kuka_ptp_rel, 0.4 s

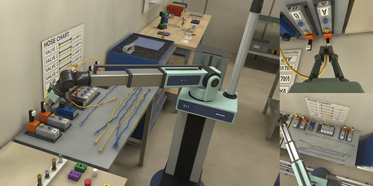R joints 49 93 175 182 -23 -71 49, 574 -736 193, -4 -53 -85, 100 -8 0, 11. Torso joints 706. Base. Camera 1712 34 1020, -86 -22 -46, -30 94 12

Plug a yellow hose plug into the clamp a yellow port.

PTP_REL {A1 0.62, A2 -4.43, A3 1.7, A4 1.6, A5 -1.45, A6 6.69, A7 -0.10}
GRIP(0.3)
